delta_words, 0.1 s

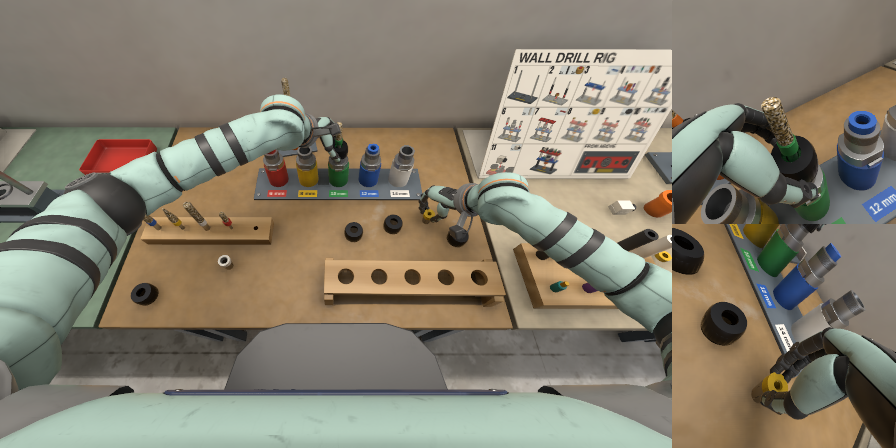R 227 558 339, 0 100 0, -50 0 87, 17, tips 13 24 105, 20 53 106, 5 55 105. L 2 473 468, 46 88 -2, -2 -2 -100, 49, tips 14 -7 105, 20 -69 105, 6 -69 105. Base. Head 0 56. Camera 1396, 0 87 49, 100 0 0

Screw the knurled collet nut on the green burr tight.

R right 0 close 15t501516495i499493498m500491496 L right 2 up 1 away 1 tipaway 1 ccw 26 open 4t499501500i500497500m500498500 B500500500
